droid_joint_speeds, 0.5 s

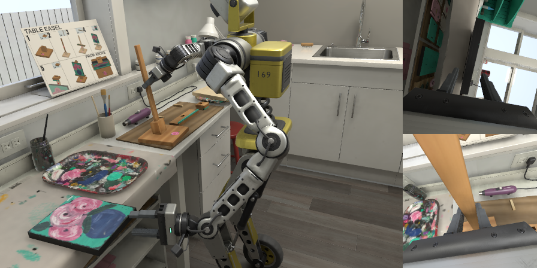R joints 80 23 -85 121 -148 95 87, 472 -18 248, 77 7 -64, 9 -100 0, 27. L joints -53 18 29 81 17 48 -67, 170 544 13, 94 34 0, 0 0 100, 50. Torso joints 411. Base. Camera -344 1146 617, 40 -82 -40, -91 -42 -4

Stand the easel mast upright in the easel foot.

[-0.04, 0.01, -0.04, 0.01, -0.05, -0.02, 0.01, 1.00, 0.00, 0.00, 0.00, 0.00, 0.00, 0.00, 0.00, 0.54, 0.000, 0.000, 0.000, 0.000]
